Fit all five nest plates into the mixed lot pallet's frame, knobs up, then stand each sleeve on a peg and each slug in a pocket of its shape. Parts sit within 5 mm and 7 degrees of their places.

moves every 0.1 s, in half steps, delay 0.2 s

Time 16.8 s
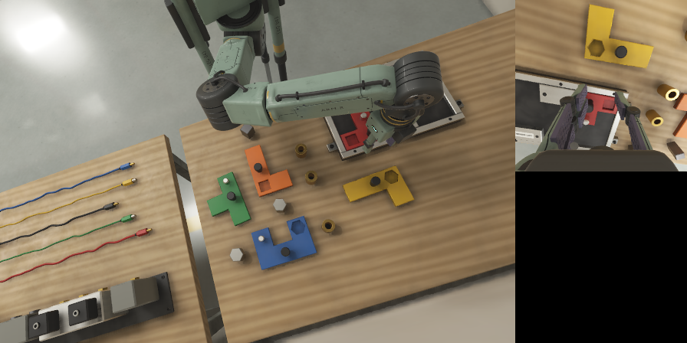C571 R544667312500600501408500461046e459630327

R501498470500538500500
R501500467500538500500
R500500469500538500500e510514493
R500500469500538500500
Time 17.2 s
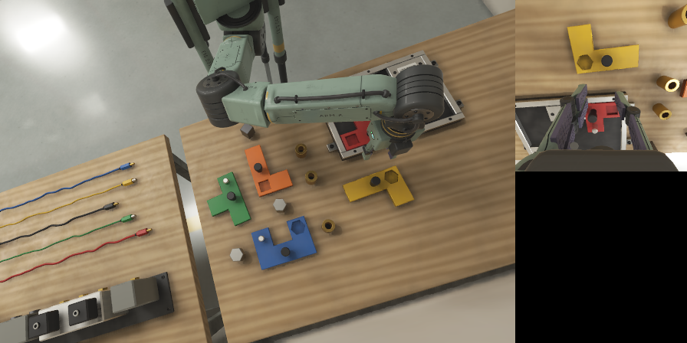C571 R544667307500600500401500485046e460628328

R500504469500538500500
R500508466499538501500
R501514467497538500500
R500522469499538499500
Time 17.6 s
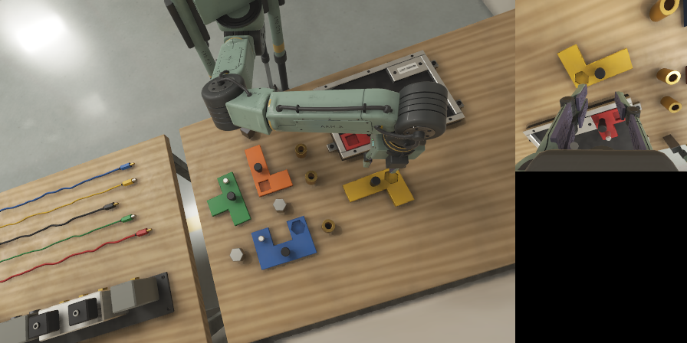C571 R544668299499600500401499517046e462630327

R499534476500536500500
R499544484500534500500
R501552493500522500500
R500552497
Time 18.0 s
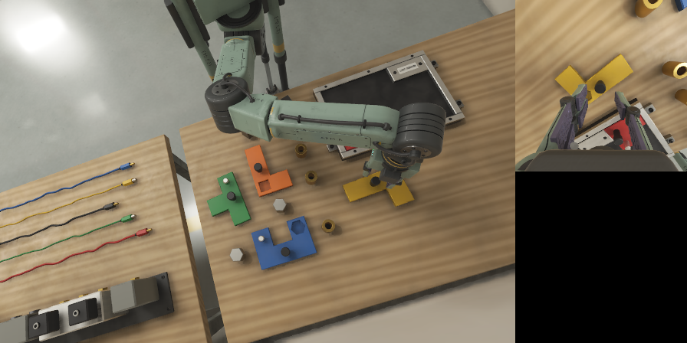C571 R544676295500600500409500542046e462633326

R500544500500502500500
R499530501
R499514501
hold
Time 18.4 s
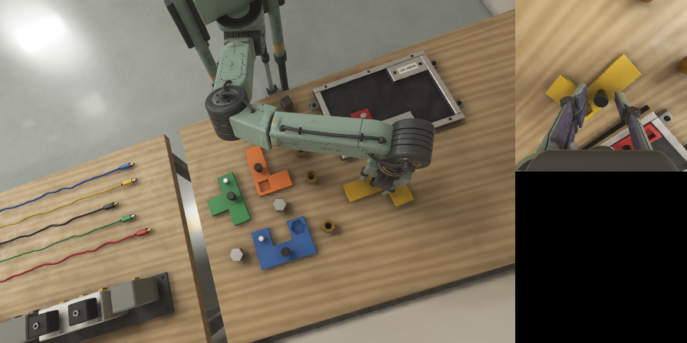C571 R544684295499600501410499543046e460637324

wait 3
R500500500499500499460
R500500500499500499460
R500500500500500500460
R500500500501500501462
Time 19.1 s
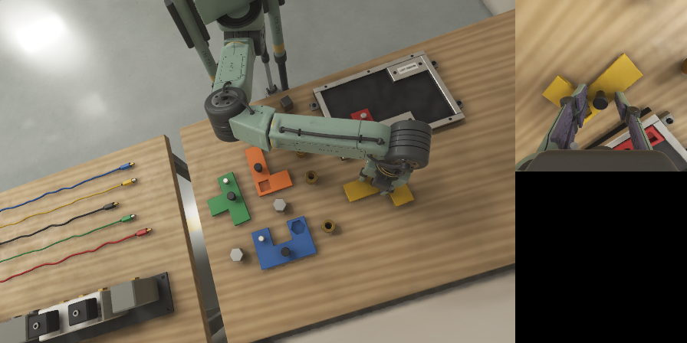C571 R544684295500600500410500543043e460637324

hold
hold
hold
hold
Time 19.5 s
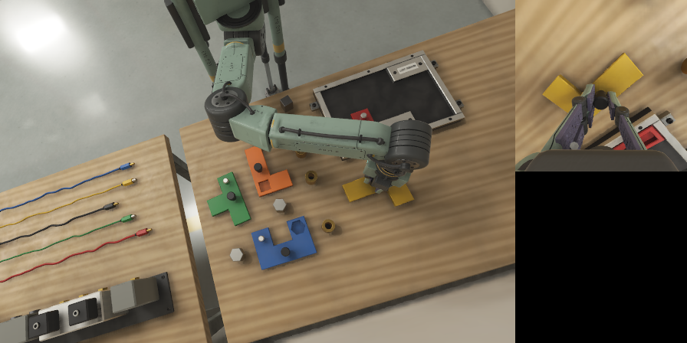C571 R544684295500600501410499543021e460638324

hold
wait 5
R501486499e503486506
R501468499
R503444500499494499500
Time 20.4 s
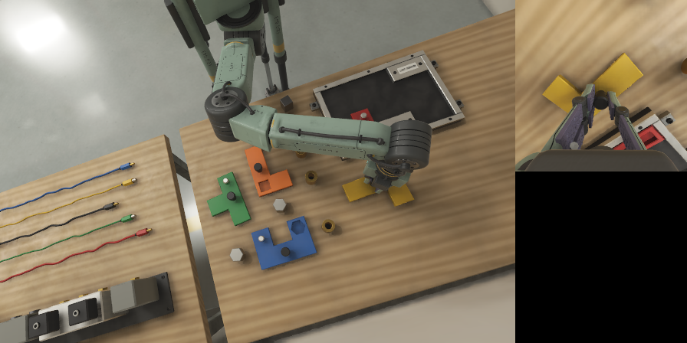C571 R544684295500600501410499543021e460637324

R501428501499486499500
R499426507499476501500
R496434516499468501500e508472514
R490454530500466500500
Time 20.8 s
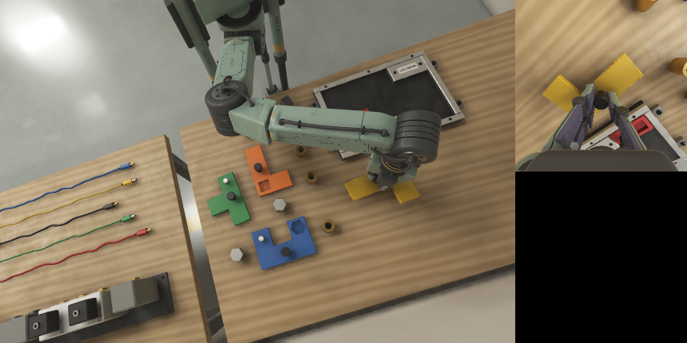C571 R544670295500600500406500534021e463632326

R484466541500464500500
R483480545500466500500
R484488547501464501500
R483494545501464501500e475498503
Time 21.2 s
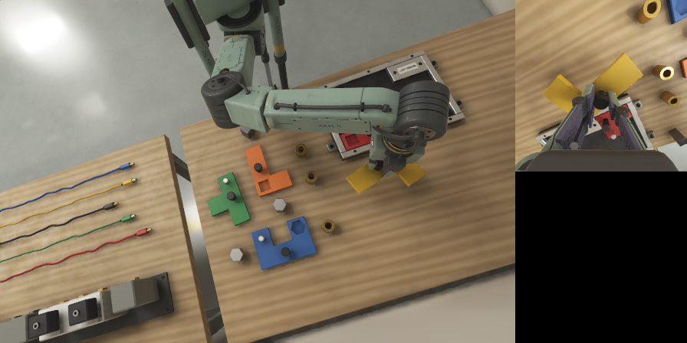C571 R542662301500600499401500512021e459628328

R482496544501464501500
R483498542500464500500
R486500542501464499500
R486500542501466501500
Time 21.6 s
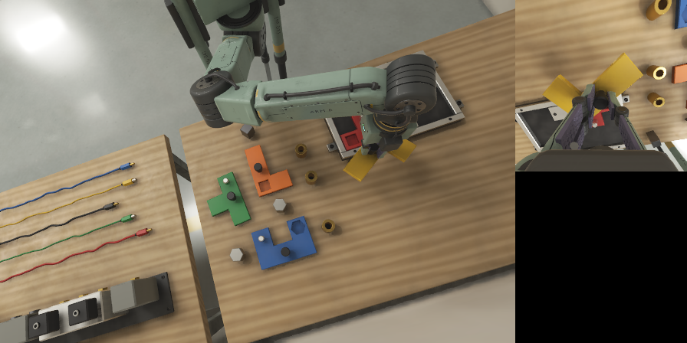C571 R538661311500600499401499485021e454629328

R486498545501466501500e483502500
R486498545500466500500
R486498545500464500500
R486500545501464501500
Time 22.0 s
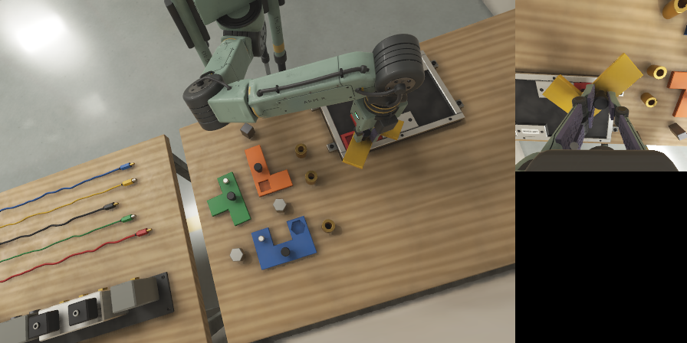C571 R535661321500600499410499457021e450630328

R486500545501464501500
R483502545503466500500e487508499
R481502549501464499500
R481498552500464500500
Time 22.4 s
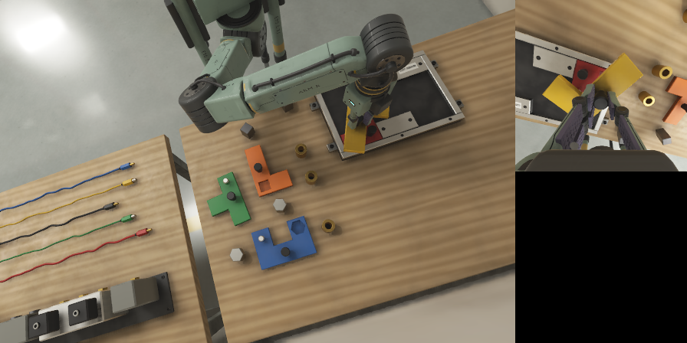C571 R532661330500600499422499437021e447632327

R480498554501466501500
R479508558501466501500
R480522557500468500500e492518494
R486538540500478500500
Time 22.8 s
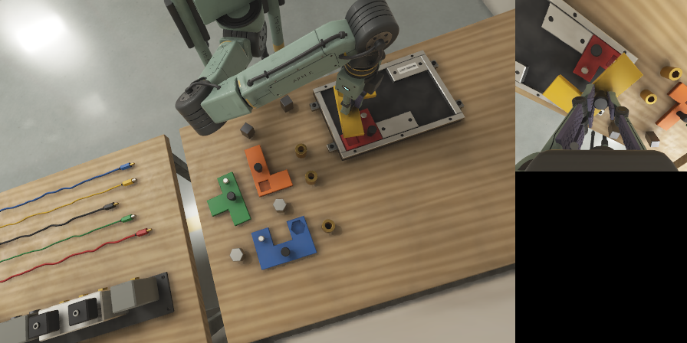C571 R528662341500600499441499419021e445635326

R491548520501490501500
R497540506503496500500
R501524501
R501512501
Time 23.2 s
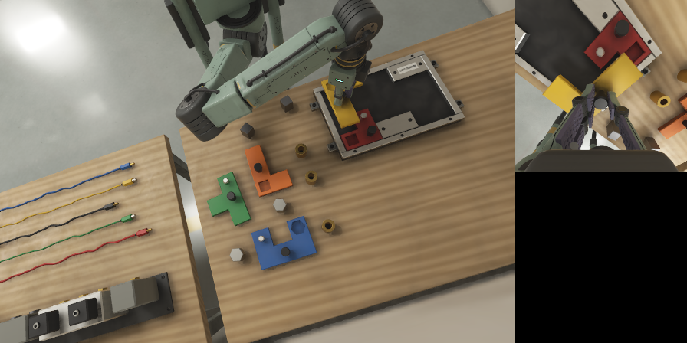C571 R525670349500600499453499412021e444640325

R500504500
hold
hold
hold
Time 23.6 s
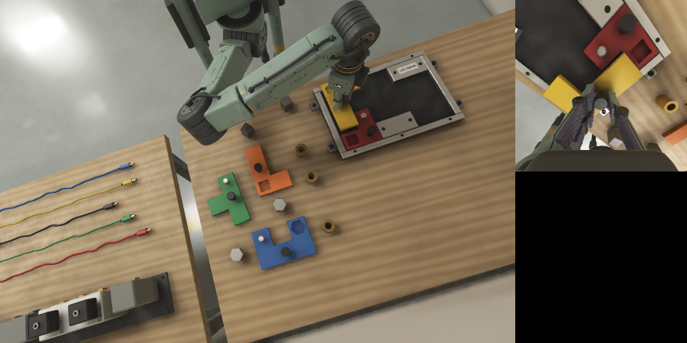C571 R525673348500600499454500411021e443641324

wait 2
R503506500
R503514500
R501518499e497502500
R499518499500502500500
R500516500
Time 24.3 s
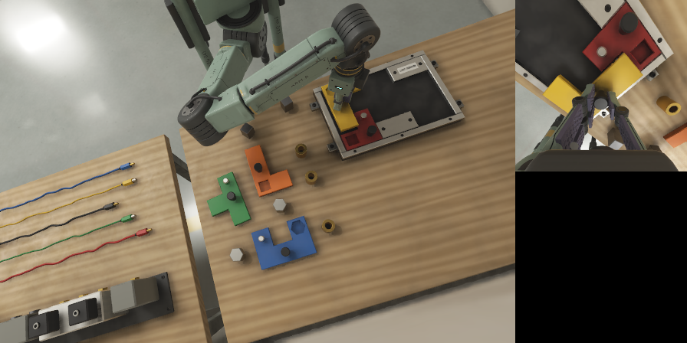C571 R526675348500600499454500411021e443642324

R501514499
R501512499
R500510500
R500508500
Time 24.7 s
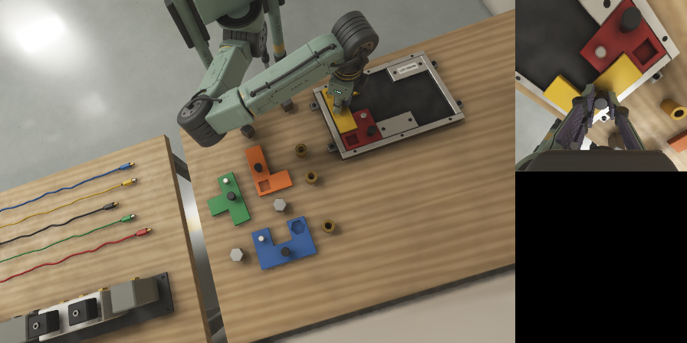C571 R526679348500600500453500412021e443643324

R499506499
hold
R500500500
hold
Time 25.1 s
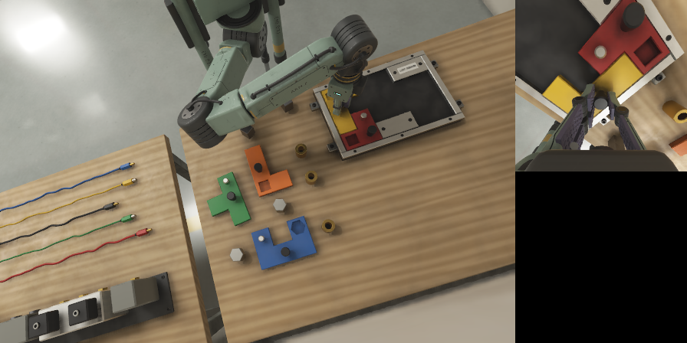C571 R526680348500600499453500412021e443644323

hold
hold
R500500500500500500525
hold
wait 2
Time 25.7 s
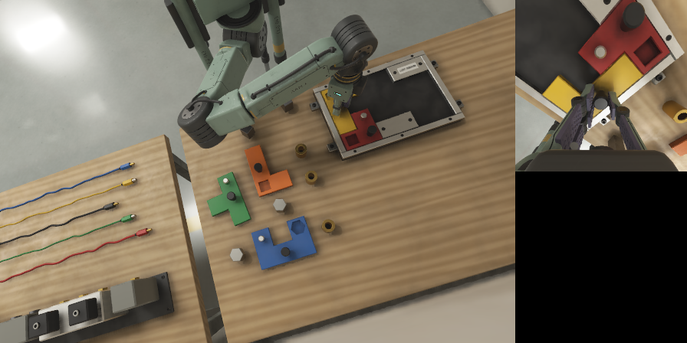C571 R526680348500600499453499412031e443644323

hold
hold
hold
hold
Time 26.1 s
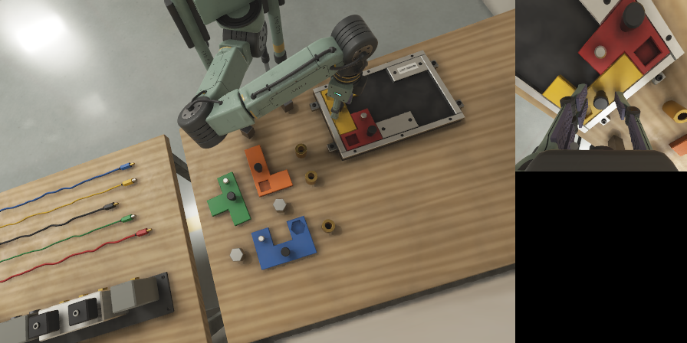C571 R526680348500600499453499412046e443644323

R500484500
R497466500
R489444494500502500500
R479436487500504500500e480466517
R458452469500510500500e446458531
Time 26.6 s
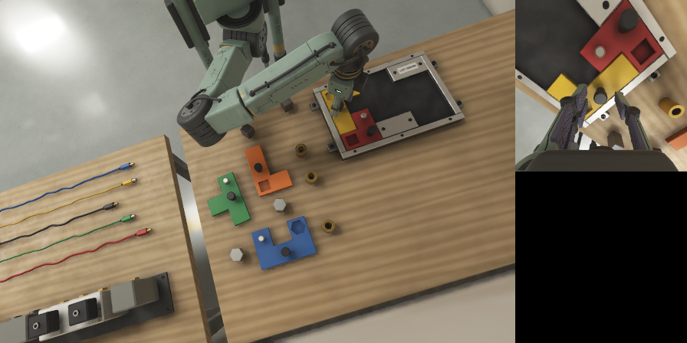C571 R524671347500600499452500412046e443641324

R438480452500514500500e424478531
R429496440500516500500
R432500440500518500500e425502532
R429500440501520501500e424486545
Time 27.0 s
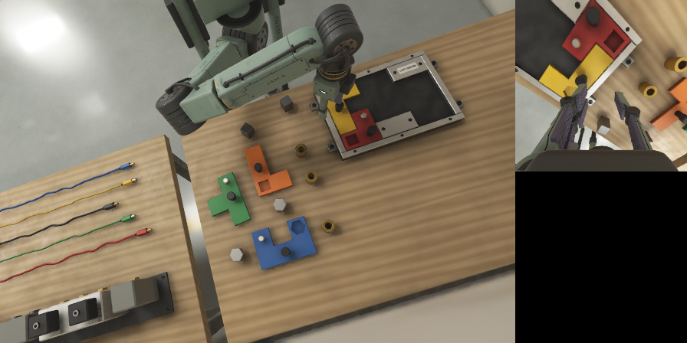C571 R513667339501600499445500417046e429637330

R427498443500522503500
R428500442499524501500
R429504440500524500500e445510532
R427502440500524500500e445484549
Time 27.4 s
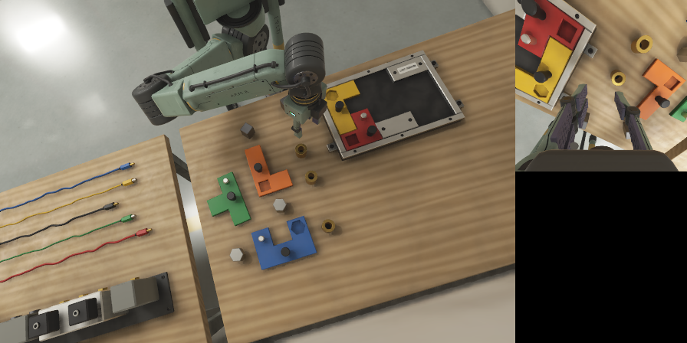C571 R496667324500600500430500428046e414638338

R422498439499524501500e450482549
R422498439499524501500
R429500443499522501500
R428500445499522501500e472508523
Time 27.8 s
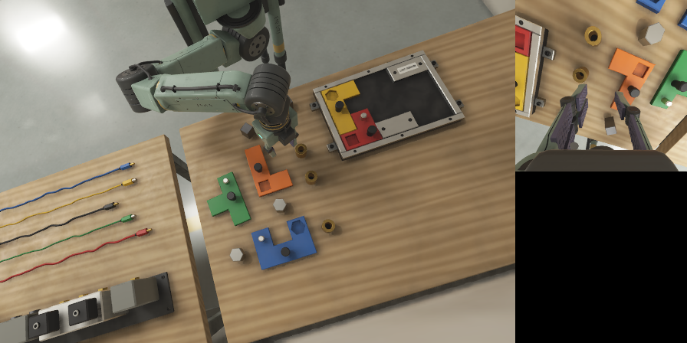C571 R480667311500600500419500442046e403637347

R425498445499522501500
R425500445499520501500
R427502443500518500500e484490524
R425504439500516500500e489476528
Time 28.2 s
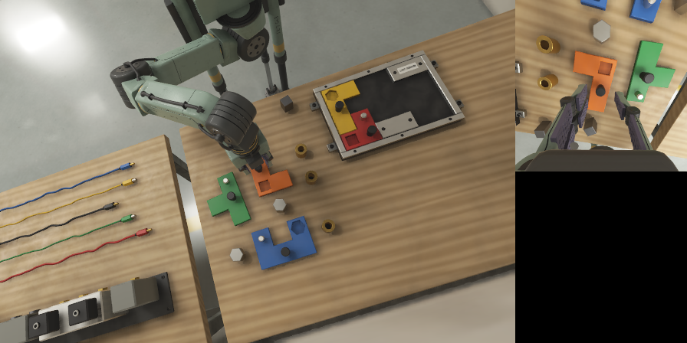C571 R464667299500600500411500455046e398639351

R429508440499512501500
R444536452499508501500e487514504
R466562469
R484568484
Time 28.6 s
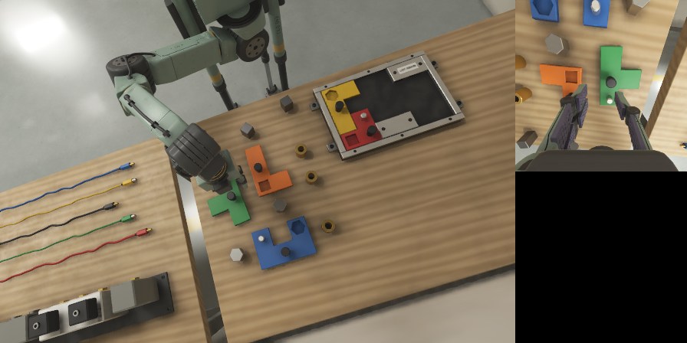C571 R450672288500600501407500463046e396638354

R497560494
R501544499
R503528500e494508503
R503514500
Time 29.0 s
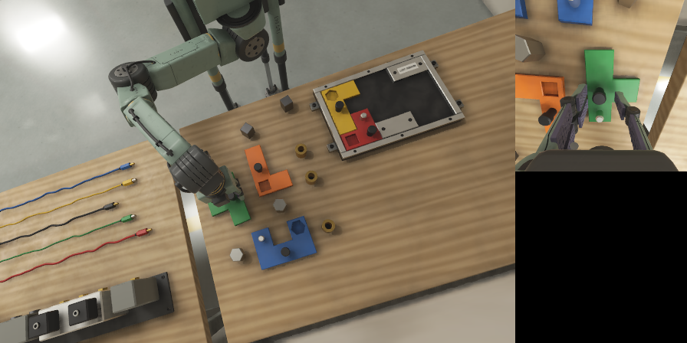C571 R449684287500600500407500462046e393645354

hold
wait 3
R500500500500500500460
R500500500500500500460
R500500500500500500460
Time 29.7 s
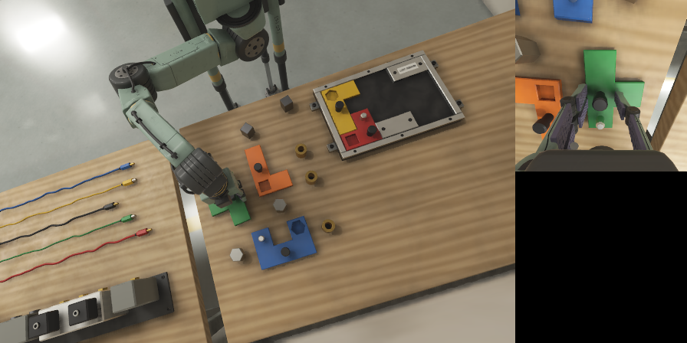C571 R449685287500600500407500462046e393645354

R500500500500500500460
hold
hold
hold
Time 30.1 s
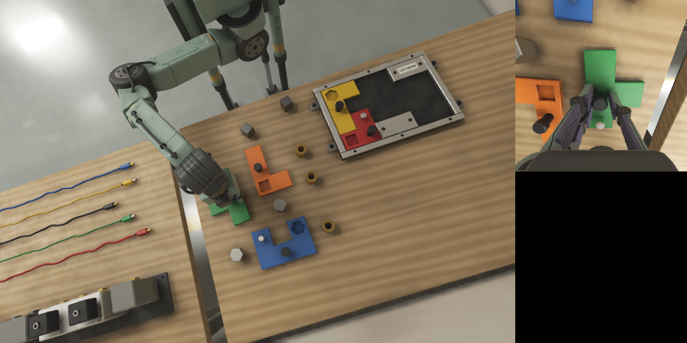C571 R450685287500600500407500462022e393645354

hold
hold
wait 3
R500484500
R500466500
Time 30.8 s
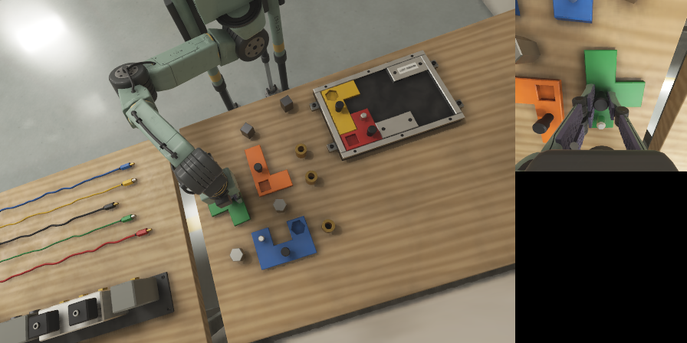C571 R449685287500600500407500462021e393645354

R500442500
R501426501e518462501
R516420510
R535428524
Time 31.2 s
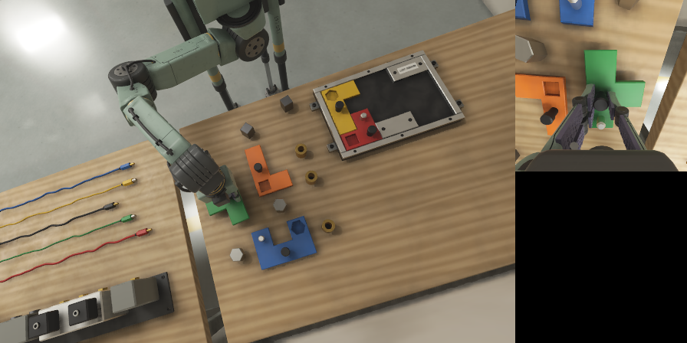C571 R449676287500600500407500462021e395640354

R555454538e517466500
R568484548500502500500
R575496553
R575496553500502500500e518482493
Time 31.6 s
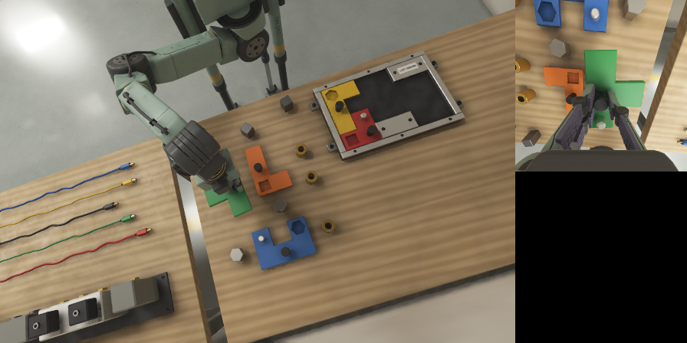C571 R460664295500600499407499463021e399633354

R578498553
R578498550501502499500e525478489
R580498550501502499500
R582498551501504499500e537492472
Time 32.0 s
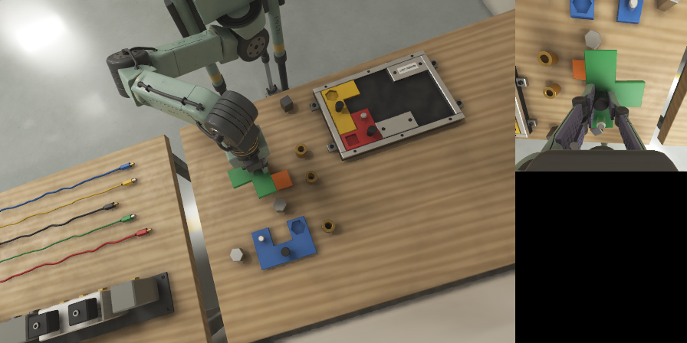C571 R474664304499600499407499464021e404629351

R579498551e540506463
R576498551500502500500
R573498551500502500500e544498468
R573498554e548504463
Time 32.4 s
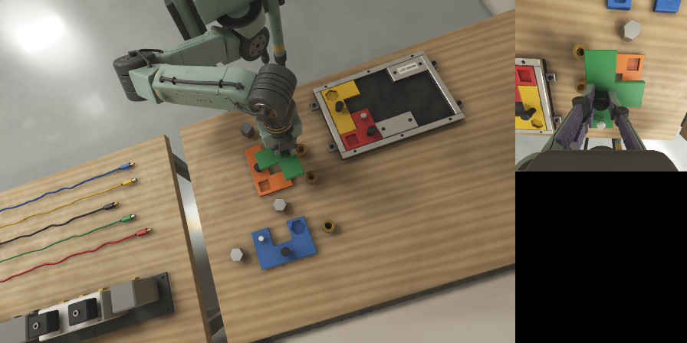C571 R492663315499600500406499466021e412627345

R575502553501502499500
R578504553501504499500e559500466
R578500550e567504462
R578498550500502500500
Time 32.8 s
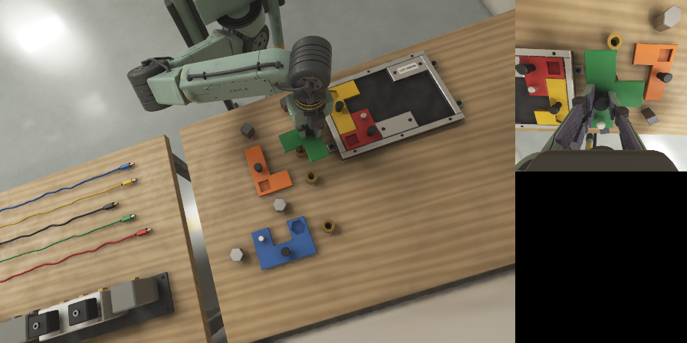C571 R508663326499600500405499468021e424627338

R576496551500502500500e578504468
R575496555
R573498551500502497500e574496483
R573496551e582506480
